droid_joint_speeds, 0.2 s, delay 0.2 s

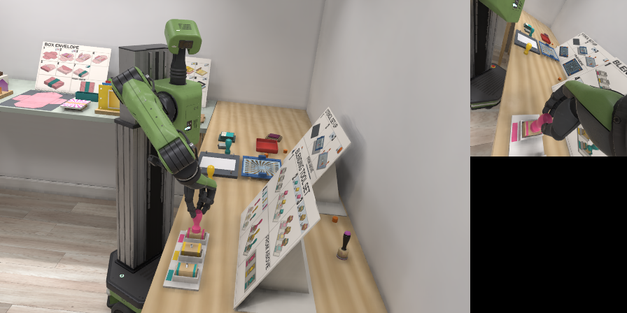R joints -41 134 69 77 63, 492 -400 102, 3 -1 -100, 3 100 -1, 18, tips 13 29 124, 24 61 125, 7 63 125, -10 43 55. Torso joints 514. Base. Camera 1076 -1162 675, -49 78 -39, 82 56 10

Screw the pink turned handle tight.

[0.04, -0.05, 0.05, -0.12, 0.28, 0.97, 0.000, 0.000, 0.000, 0.000, 0.000, 0.000, 0.000, 0.000, 0.000, 0.000, 0.000, 0.000, 0.000, 0.000, 0.000, 0.00]
